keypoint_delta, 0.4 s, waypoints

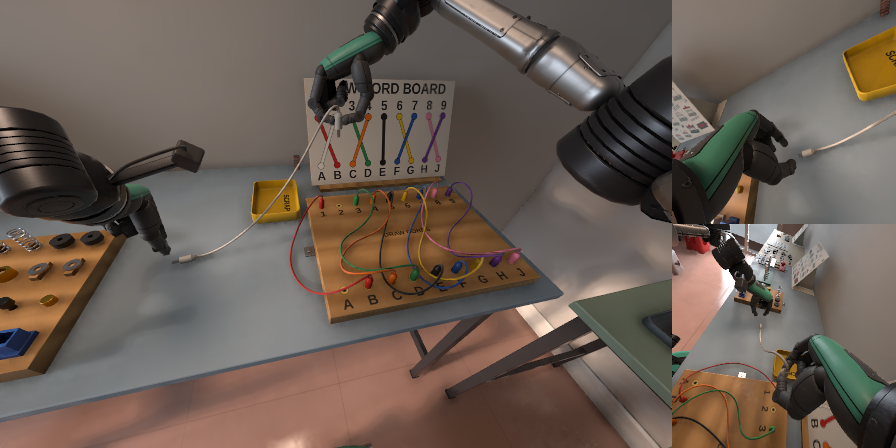R 10 142 391, -1 95 -31, -100 1 4, 2, tips 19 34 106, 18 57 108, 6 45 63, -10 43 56, -22 42 51. L -274 292 253, 0 100 1, 57 1 -82, 12, tips 15 -28 124, 15 -66 126, 7 -43 74, -10 -40 66, -22 -39 59. Base. Camera 1166, 4 68 73, 100 -6 0

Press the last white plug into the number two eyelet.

R500500500495500500504500500t501508496i502490494m500500500r500500500l501499501 L500500500503500496497500504t500500500i500500500m500500500r500500500l500500500 B500500500
